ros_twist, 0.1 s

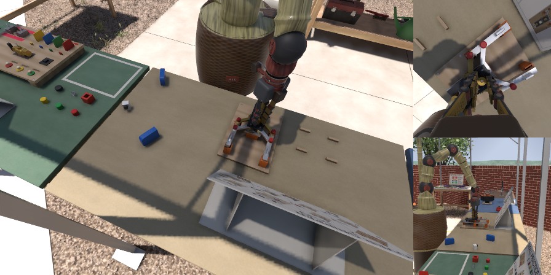R 481 85 939, 0 0 -100, 59 -80 0, 20. Base. Camera 950 -89 1501, -55 -1 -83, -7 100 4

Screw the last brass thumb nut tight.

twist: {linear: {x: 0.000, y: -0.006, z: -0.001}, angular: {x: 0.04, y: -0.01, z: -2.23}}
gripper: {position: 0.010}
cmd_vel: {linear: {x: 0.000, y: 0.000}, angular: {z: 0.00}}
